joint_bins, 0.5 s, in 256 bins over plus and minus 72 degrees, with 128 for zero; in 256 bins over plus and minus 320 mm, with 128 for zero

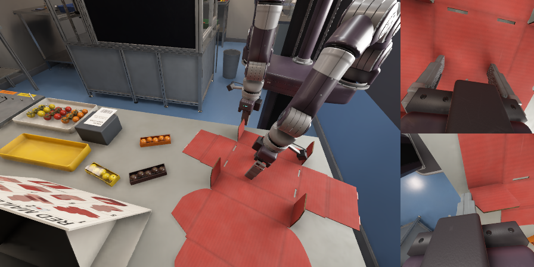R joints -13 18 30 123 1 9 -77, 315 -127 50, -2 0 -100, 100 0 -2, 0. L joints -20 46 25 74 26 33 -93, 491 -26 18, 0 -26 -97, -100 2 0, 90. Torso joints 733. Base. Camera 927 -4 527, -64 -36 -68, -49 87 0

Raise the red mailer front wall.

131 128 116 117 127 150 126 0 128 128 128 128 128 128 128 244 128 128 128 128
